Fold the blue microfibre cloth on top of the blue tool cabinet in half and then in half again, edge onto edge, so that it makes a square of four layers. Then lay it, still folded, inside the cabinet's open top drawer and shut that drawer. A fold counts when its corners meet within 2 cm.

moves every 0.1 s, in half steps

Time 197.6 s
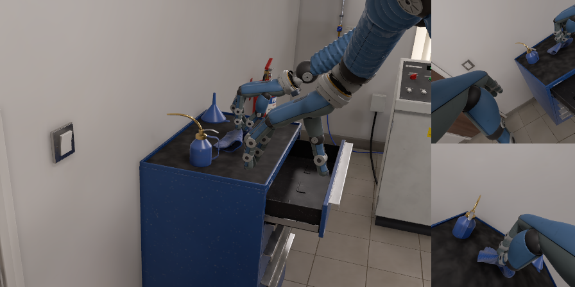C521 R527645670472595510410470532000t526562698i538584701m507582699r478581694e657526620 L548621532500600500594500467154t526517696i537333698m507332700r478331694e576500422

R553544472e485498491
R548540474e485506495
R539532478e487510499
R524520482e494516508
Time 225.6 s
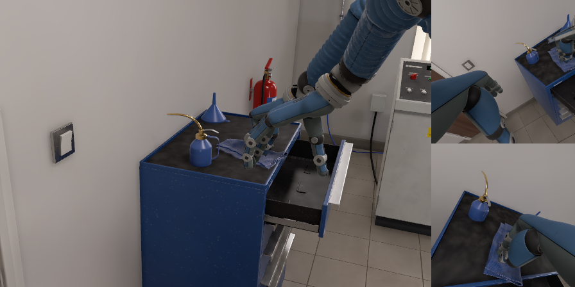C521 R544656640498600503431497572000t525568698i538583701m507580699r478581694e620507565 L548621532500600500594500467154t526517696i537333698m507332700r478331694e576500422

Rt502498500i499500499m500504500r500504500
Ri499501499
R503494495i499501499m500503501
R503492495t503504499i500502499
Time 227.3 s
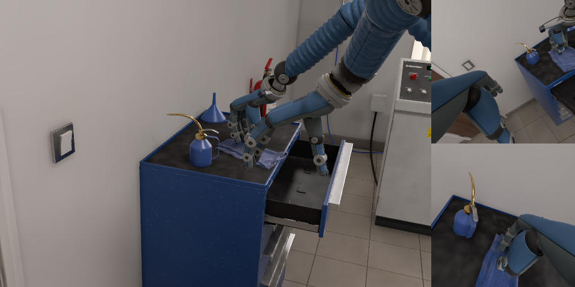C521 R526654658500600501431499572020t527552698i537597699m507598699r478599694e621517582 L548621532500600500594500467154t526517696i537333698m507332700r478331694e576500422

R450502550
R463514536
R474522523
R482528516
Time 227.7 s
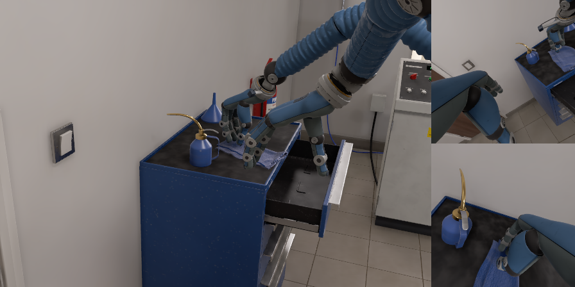C521 R519657665499600501431499572020t527552698i537597699m507598699r478599694e619526589 L548621532500600500594500467154t526517696i537333698m507332700r478331694e576500422

R486532511
R489532510
R492526507
hold
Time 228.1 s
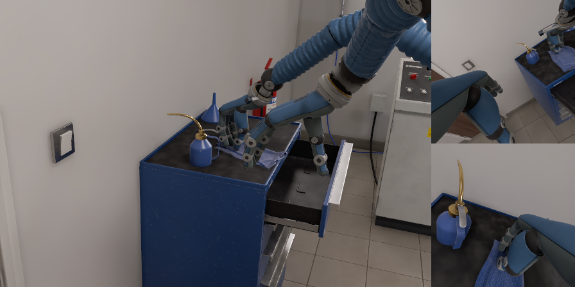C521 R517662667498600502431497572019t527552698i537597699m507597699r478599694e617532591 L548621532500600500594500467154t526517696i537333698m507332700r478331694e576500422

R499502497
hold
R503500495m500501501
hold
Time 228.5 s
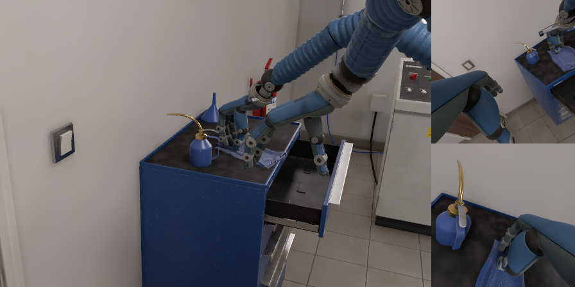C521 R517662667497600503431496572019t527552698i537597699m507597699r478599694e616532590 L548621532500600500594500467154t526517696i537333698m507332700r478331694e576500422

hold
R503500495t500500501
hold
Rm500502501
hold
Rt500499500
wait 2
Rr500500499
R503502495
hold
Rt499499499
Rr500500501
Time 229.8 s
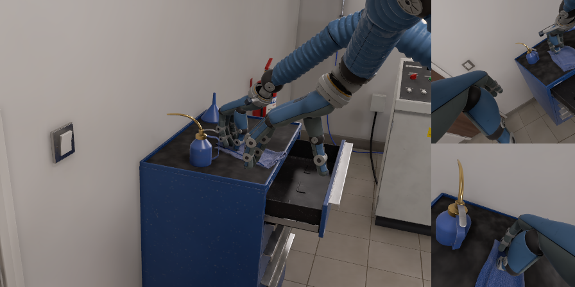C521 R517663667497600503431496572020t526552698i537597699m507598700r478599693e616533590 L548621532500600500594500467154t526517696i537333698m507332700r478331694e576500422

Ri500501501
Rm500502500
Rt500499500m500501500r500498500
Rt501503500i500498499m500498500r500494500
Rt501507498i500496498m500497499
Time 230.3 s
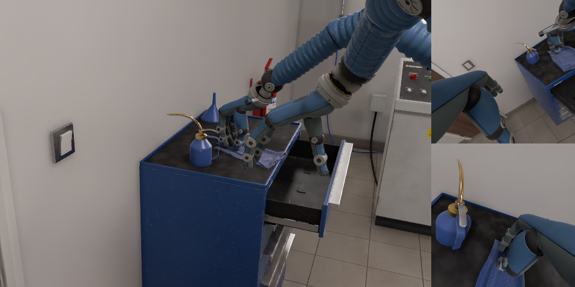C521 R517663667497600503431496572018t526553697i537596699m507596699r478595694e616533590 L548621532500600500594500467154t526517696i537333698m507332700r478331694e576500422

Rt501509498i500495498m500497499
Rt501506499
hold
Rt500500501i499500500r500499500
R503500493t500498501i500501501m500500501
R503502495t499497501r500498500
Rr500498500
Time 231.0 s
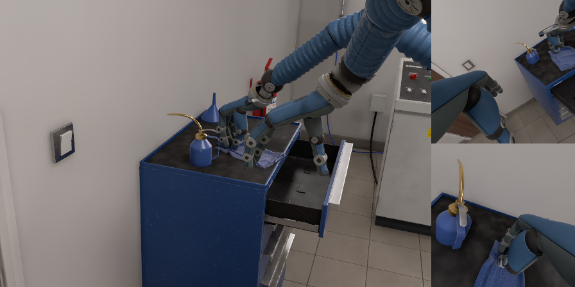C521 R517663667497600503431496572010t527558697i537594699m507594699r478592694e616533590 L548621532500600500594500467154t526517696i537333698m507332700r478331694e576500422

R503502495t500497501m500500501r500498500
Rr500498500
Rt500497501
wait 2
Rt500503499i500498500m500499500
Rt501513496i499493498m500496499r500499500
Rt502524492i499487496m500493498
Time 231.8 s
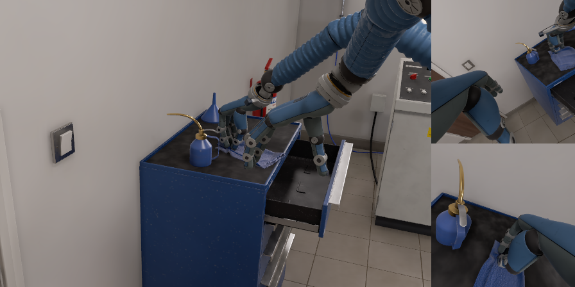C521 R517663667497600503431496572001t527563695i537590698m507591698r478590694e616533590 L548621532500600500594500467154t526517696i537333698m507332700r478331694e576500422

Rt503527490i499485495m501492497r500499500
Ri500486495r500498500
Rt503520492i500484494m500495498
R503502495r500498500
Rm500495498
Rt503520492i499484494m501495498r500499500
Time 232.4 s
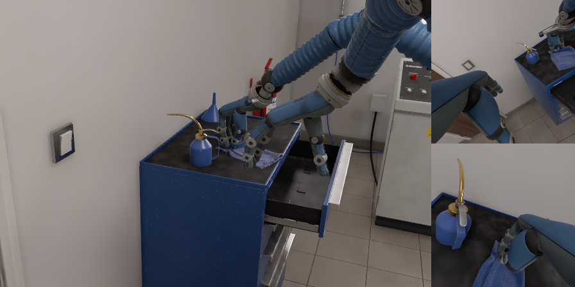C521 R517663667497600503431496572000t527569694i537590699m508587697r478587694e616533590 L548621532500600500594500467154t526517696i537333698m507332700r478331694e576500422

Rr500499500
R504492497500500500500
R503482495i499484494m500494498
R503472495
R503466493i499483494r500499500
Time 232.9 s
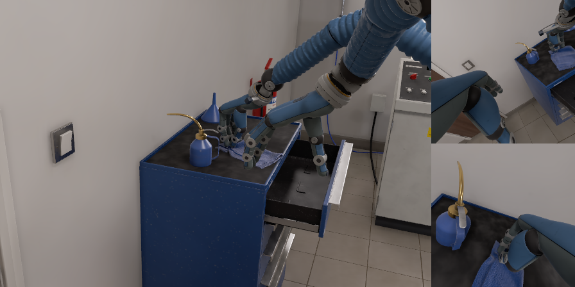C521 R517661667497600503431496572000t527569694i538589699m507586698r478586694e616531590 L548621532500600500594500467154t526517696i537333698m507332700r478331694e576500422

R503464495t503521492
R503474495m500494498
Rr500499500
Ri498484494m501493497
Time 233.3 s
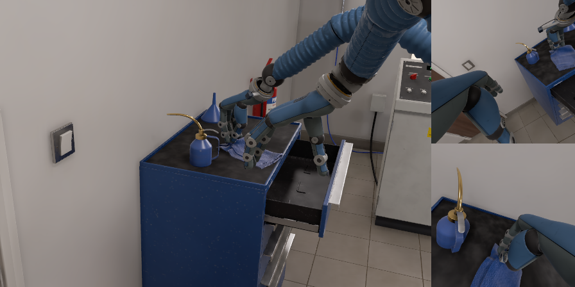C521 R517657667497600503431496572000t527572694i538588699m507586698r478585694e618529590 L548621532500600500594500467154t526517696i537333698m507332700r478331694e576500422

Rt503519492r500499500
Rm501493497r500499500
Rt503520492
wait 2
R498504499i499482494r500499500
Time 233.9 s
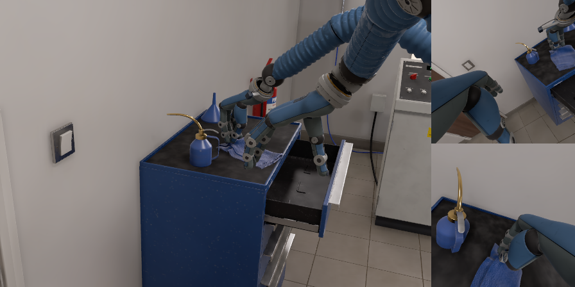C521 R517657667497600503431496572000t527572694i537588699m507585698r478584694e618529590 L548621532500600500594500467154t526517696i537333698m507332700r478331694e576500422

R496514503i499482493
R494522504m500492497
R496520505t503521491r500499500
R497512501i499482493
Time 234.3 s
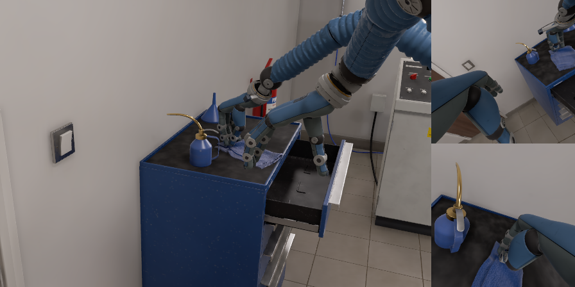C521 R516661668498600502431497572000t527571694i537587699m507584699r478583694e617533591 L548621532500600500594500467154t526517696i537333698m507332700r478331694e576500422

hold
hold
hold
hold
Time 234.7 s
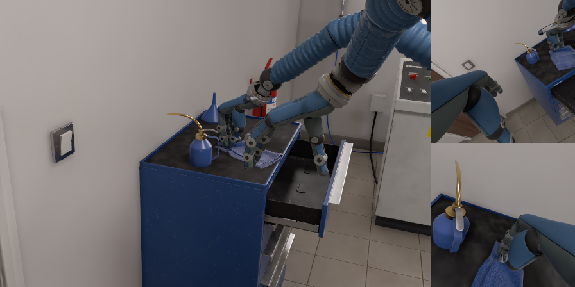C521 R516661668497600503431496572000t527571694i537587699m507584699r478582694e616533591 L548621532500600500594500467154t526517696i537333698m507332700r478331694e576500422

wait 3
R502498496
hold
hold
Rt503518493i499485494m501495497r500501500
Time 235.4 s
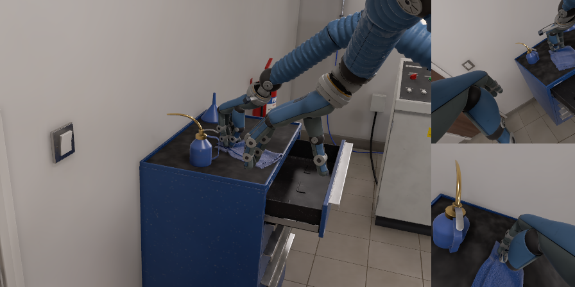C521 R515662669497600503431496572000t527571694i537587699m507584699r478582694e616533591 L548621532500600500594500467154t526517696i537333698m507332700r478331694e576500422

Rt502503498i500496497m501503499r500508500
Rt500485502i500509500m500512500r500516500
Rt500479504i500513501m500515502r500515500
Rt500480504i500513501m500512502r500511500
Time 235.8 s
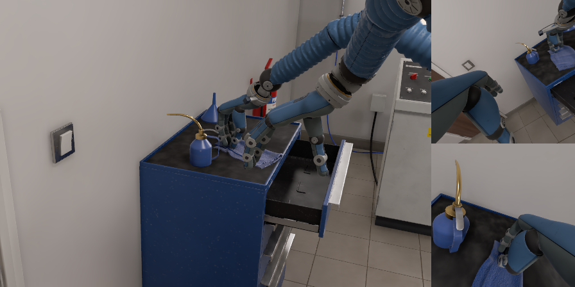C521 R515662669497600503431496572016t527555697i537598700m507597699r478597693e616533591 L548621532500600500594500467154t526517696i537333698m507332700r478331694e576500422

Rt500490502i500506501
Ri500501500
Ri500499500m500502500
hold
Rt500499500r500501501
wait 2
Rr500499500
R502486496m499500500
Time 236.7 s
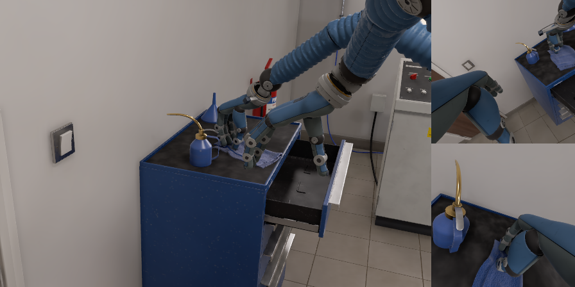C521 R515662669497600503431496572025t527550698i537600700m507601699r478601694e616533591 L548621532500600500594500467154t526517696i537333698m507332700r478331694e576500422

R503472495m500499500
R508458488
R518454480
R525460470t500501500
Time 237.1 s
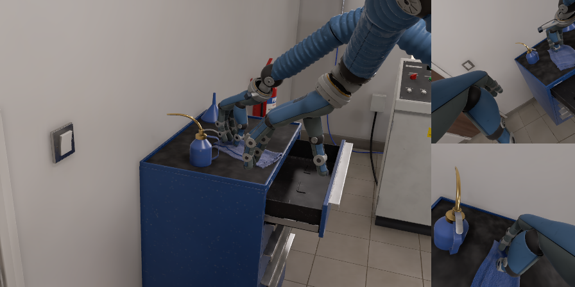C521 R516657668497600503431496572025t527549698i537600700m507600699r478600694e618529590 L548621532500600500594500467154t526517696i537333698m507332700r478331694e576500422

R529474465
R522484471
R513492482
hold
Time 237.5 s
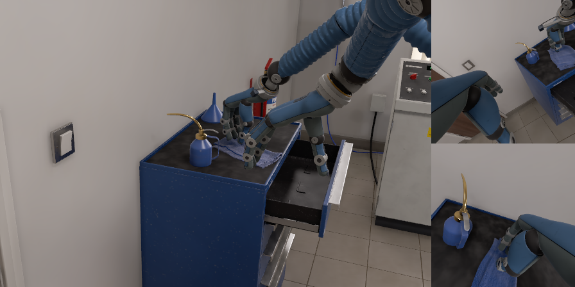C521 R520653663496600503431495572024t527550698i537600700m507600699r478600694e619523586 L548621532500600500594500467154t526517696i537333698m507332700r478331694e576500422

Rr500501500
hold
hold
hold
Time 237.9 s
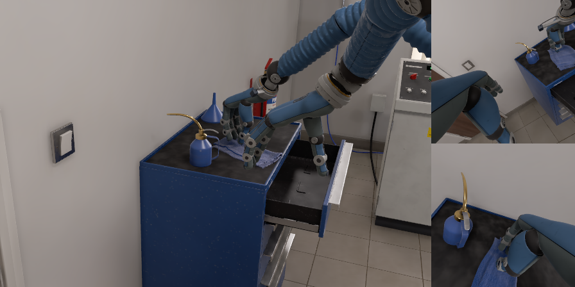C521 R520654663497600503431496572024t527550698i537600700m507600699r478601694e619523586 L548621532500600500594500467154t526517696i537333698m507332700r478331694e576500422

hold
R501494494
hold
hold
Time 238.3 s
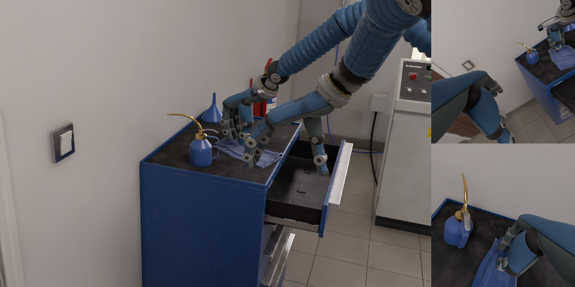C521 R520654663497600503431496572024t527550698i537600700m507600699r478601694e619523586 L548621532500600500594500467154t526517696i537333698m507332700r478331694e576500422

R514494480500502500500
R528494463500504500500
R546494440502506501500
R555496429502508501500
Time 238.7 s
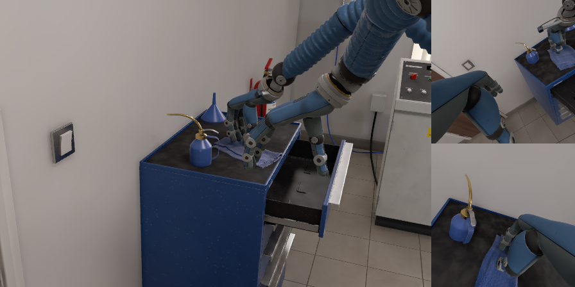C521 R525653657496600503433495574024t527550698i537600700m507600699r478601694e618518580 L548621532500600499594500467154t526517696i537333698m507332700r478331694e576500422

R560496424502510501500
R559502426501510498500
R548508439
R538518452500504496500
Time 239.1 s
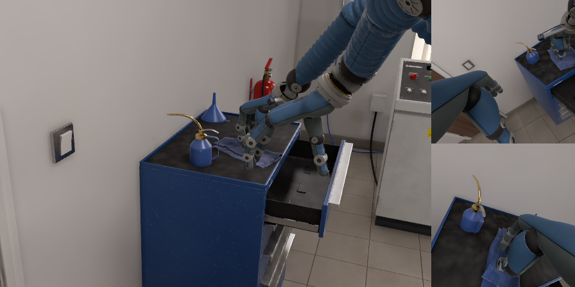C521 R534654645494600505437492577024t527550698i537600700m507600699r478601694e615511563 L548621532500600500594500467154t526517696i537333698m507332700r478331694e576500422

R526526468
R518532475
R514534480
R509530485
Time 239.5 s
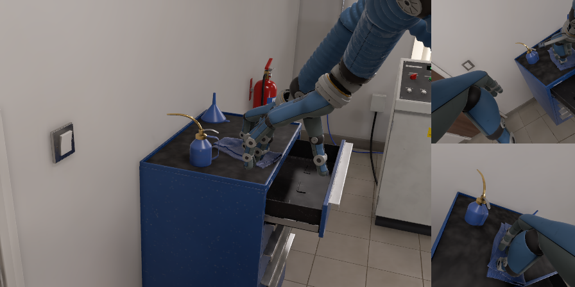C521 R538660641496600505437493578024t527550698i537600700m507600699r478601694e612513559 L548621532500600500594500467154t526517696i537333698m507332700r478331694e576500423

R508518488
hold
hold
Rt500499500
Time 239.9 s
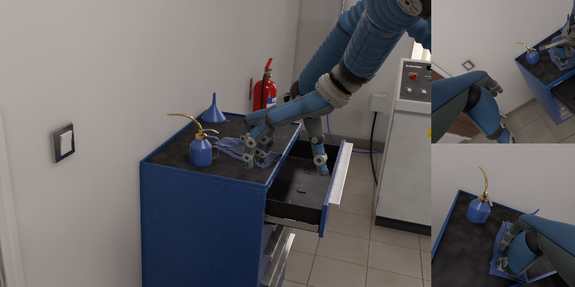C521 R538662640496600505437494577024t527550698i537600700m507600699r478601694e611515558 L548621532500600500594500467154t526517696i537333698m507332700r478331694e576500422

R502496496500502500500
hold
hold
hold
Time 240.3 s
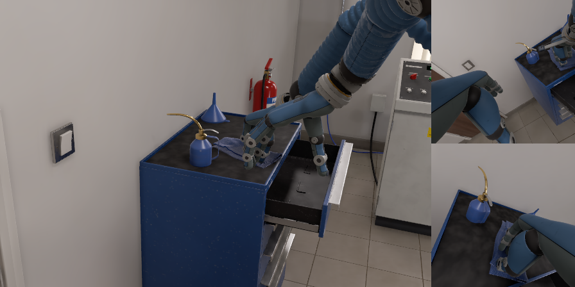C521 R538662640496600505438494578025t527550698i537600700m507600699r478601694e611515557 L548621532500600500594500467154t526517696i537333698m507332700r478331694e576500422

R504498497
R503500499
R501502498
R501502498
R502502496t499500500
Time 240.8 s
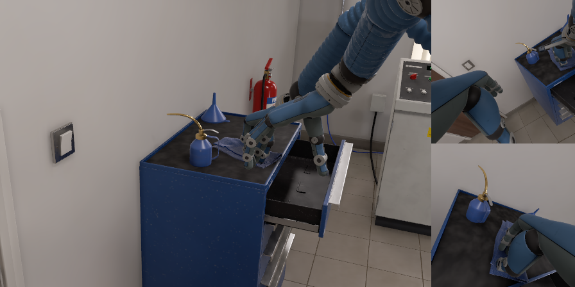C521 R538662640496600505438494578025t527550698i537600700m507600699r478601694e610515558 L548621532500600500594500467154t526517696i537333698m507332700r478331694e576500422

R502502496
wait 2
Rt500504500i500495500m500496500r500495500
Rt500505500m500495500r500494500
Ri500494500m500495500r500494500
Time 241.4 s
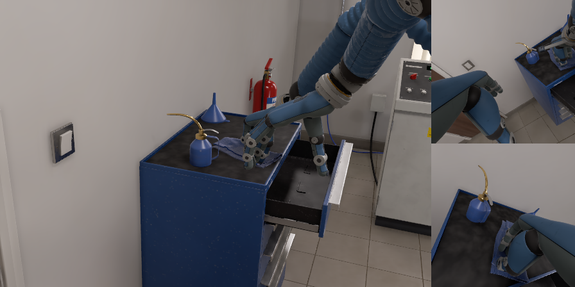C521 R538663640496600504438494578018t526553698i537597700m507597699r478597694e610515558 L548621532500600500594500467154t526517696i537333698m507332700r478331694e576500422

Rt501504500i500494500m500495500r500494500
Rt501504500i500494500m500495500r500494500
Rt500504500i500493500m500495500r500494500
Rt500505500i500493500m500495500r500494500
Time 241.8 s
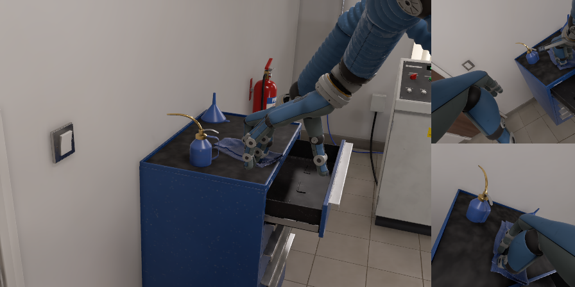C521 R538663640496600504438494578008t526557698i537590700m507591700r478590694e610515558 L548621532500600500594500467154t526517696i537333698m507332700r478331694e576500422

Rt500505500i500493499m500495500r500494500
Rt500506500i500492499m500495500r500494500
Rt500507500i500493499m500494500r500495499
Rt500502499m500494499
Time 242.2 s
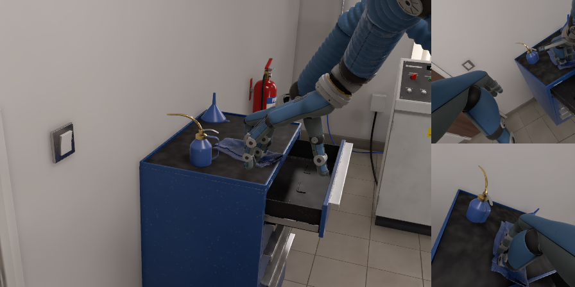C521 R538662640496600505438494578000t526559699i537584701m507586700r478582694e610515558 L548621532500600500594500467154t526517696i537333698m507332700r478331694e576500422

Rt501508498i499494498m500497499
R504500497t502517495i499490497m500496498
Rt503525492i499486495m501494497
R504500497t503527491i499484494
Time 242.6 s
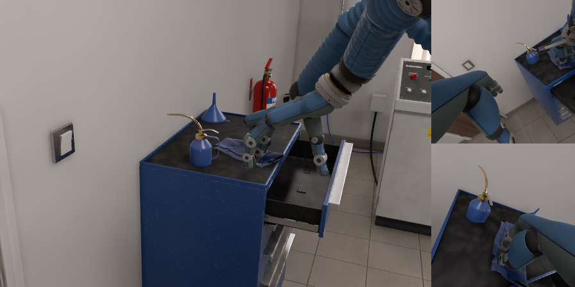C521 R538662640496600505438494578000t526561699i537583701m507583700r478581693e610515558 L548621532500600500594500467154t526517696i537333698m507332700r478331694e576500422

Rm501494497
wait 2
R502482496
R502470496
R502458496
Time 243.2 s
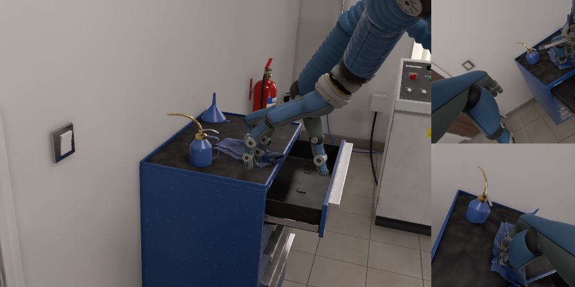C521 R538661640496600505438494578000t526562699i537583701m508583700r478581693e611514557 L548621532500600500594500467154t526517696i537333698m507332700r478331694e576500422

R502458496
R502468496
hold
hold
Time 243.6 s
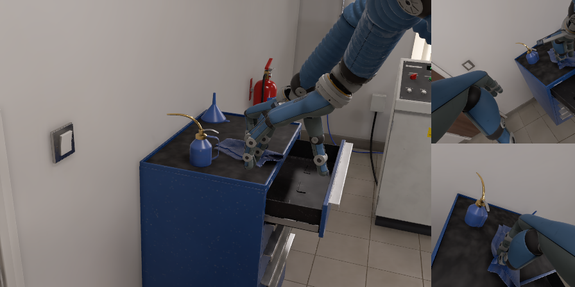C521 R538655640496600505438494578000t526562699i537583701m508583700r478581693e614510557 L548621532500600500594500467154t526517696i537333698m507332700r478331694e576500422

hold
hold
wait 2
R504496497
R503496499
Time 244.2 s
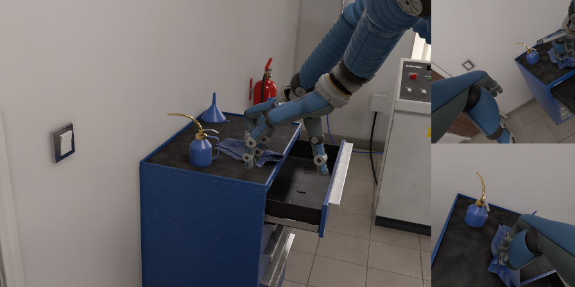C521 R538656640496600505438494578000t526562699i537583701m508583700r478581693e614510557 L548621532500600500594500467154t526517696i537333698m507332700r478331694e576500422

hold
R503496499
hold
hold
R498508499
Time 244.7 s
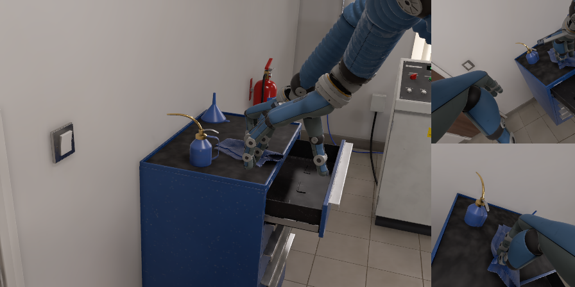C521 R538656641496600505438494578000t526562699i537583701m508583700r478581693e614510558 L548621532500600500594500467154t526517696i537333698m507332700r478331694e576500422

R496520503
R494530504
R495528506
R496516503
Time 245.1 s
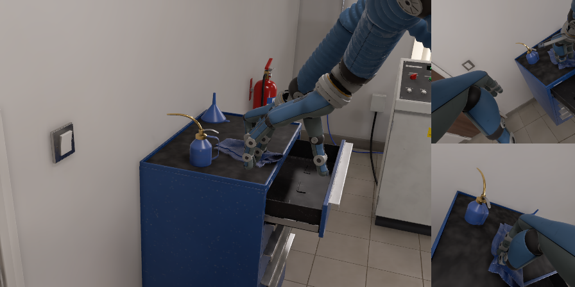C521 R537660642496600504438494578000t526562699i537583701m508583700r478581693e611514559 L548621532500600500594500467154t526517696i537333698m507332700r478331694e576500422

hold
hold
hold
hold
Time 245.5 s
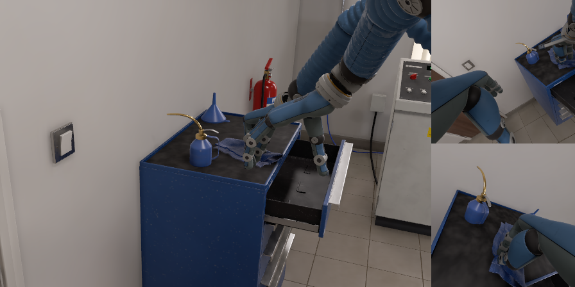C521 R537661642496600505438494578000t526562699i537583701m508583700r478581693e611515559 L548621532500600500594500467154t526517696i537333698m507332700r478331694e576500422

hold
hold
R499496497
R499498497
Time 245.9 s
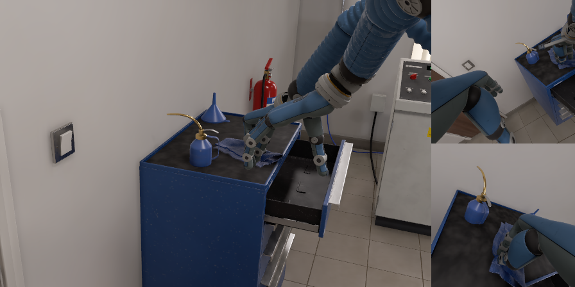C521 R537662642496600505438494578000t526562699i537583701m508583700r478581693e611515559 L548621532500600500594500467154t526517696i537333698m507332700r478331694e576500422

hold
hold
hold
Rt503524492m500494497
Rt502515494i499492496m500500498r500505501
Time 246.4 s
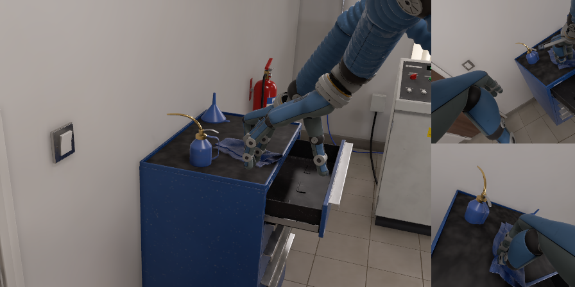C521 R537662642496600505438494578000t526562699i537584701m507583700r478581693e611516559 L548621532500600500594500467154t526517696i537333698m507332700r478331694e576500422

Rt501499498i500507499m500510499r500512500
Rt501488499i499507497m500515499r500514500
Rt501485501i500515500m500516501r500511499
Rt500486501i500515500m500509501r500510500
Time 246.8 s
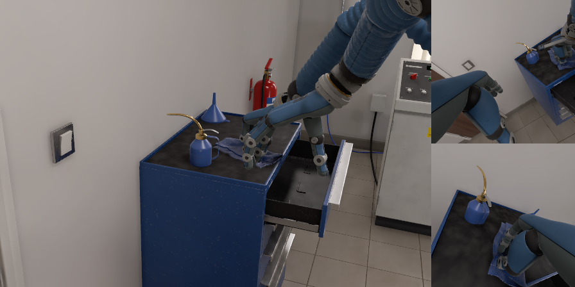C521 R537662642496600505438494578021t527551698i537596700m507600699r478596693e610516559 L548621532500600500594500467154t526517696i537333698m507332700r478331694e576500422

Rt500494501i500509501
Rt500497500i500502500
hold
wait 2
R501476498t500495500i500505500m500505500r500505500
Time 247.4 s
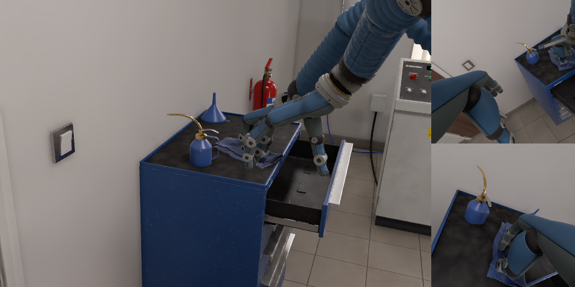C521 R537662642496600505438494578028t526547698i537601700m507601700r478602693e611516559 L548621532500600500594500467154t526517696i537333698m507332700r478331694e576500422

R498460499502498496500t500485500i500513500m500513500r500513500
R488448501507496490500t500474499i500521500m500518500r500515500
R475454502511494481500t500475500i500525500m500519500r500517501
R461468504517494473500t500479500i500524500m500521500r500519501
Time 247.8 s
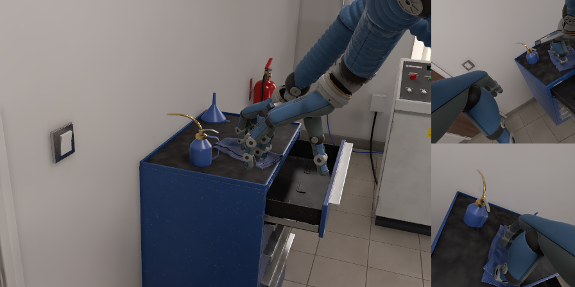C521 R535655643501600507436495577072t526523698i537623700m507620700r478618694e612513557 L548621532500600500594500467154t526517696i537333698m507332700r478331694e576500422

R451480506521492468500m500518500r500519500
R450486508524492467500r500514499
R455488508525490470500
R465488504520492476500
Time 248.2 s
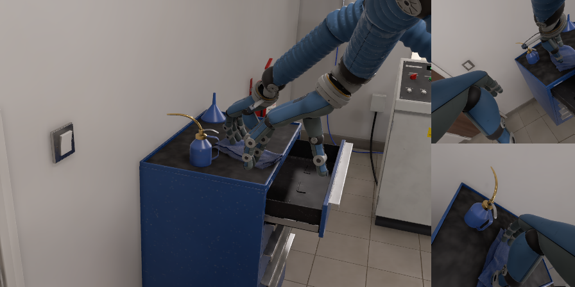C521 R528653646520596519432500574100t526512698i537638700m507638700r478638694e604522549 L547621532500600500594500467154t526517696i537333698m507332700r478331694e576500422

R478490501516494485500
R489492499510496493500
hold
hold
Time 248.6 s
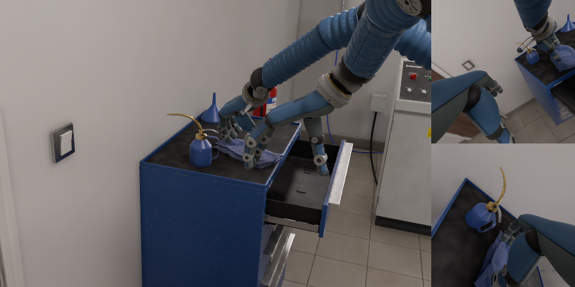C521 R525652646527593526430500572101t526511698i537638700m507638700r478639693e600527546 L548621532500600500594500467154t526517696i537333698m507332700r478331694e577500422

hold
R503510499
R504524500
R506538501
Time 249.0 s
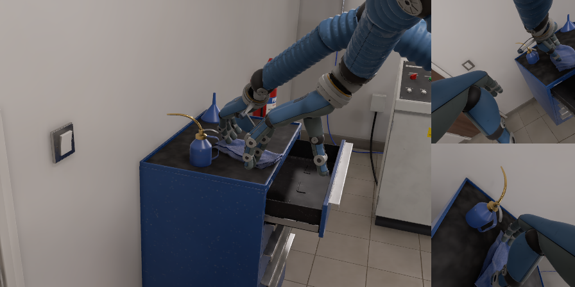C521 R525654647527593526430500572101t526511698i537638700m507638700r478639693e600528545 L548621532500600500594500467154t526517696i537333698m507332700r478331694e576500422

R506540501
R504538500
R504532500
R503518499
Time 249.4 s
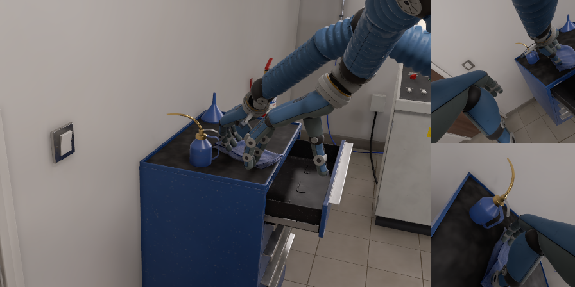C521 R526661647527593526430500572101t526511698i537638700m507638700r478639693e597533546 L548621532500600500594500467154t526517696i537333698m507332700r478331694e576500422

hold
R504496497
hold
hold
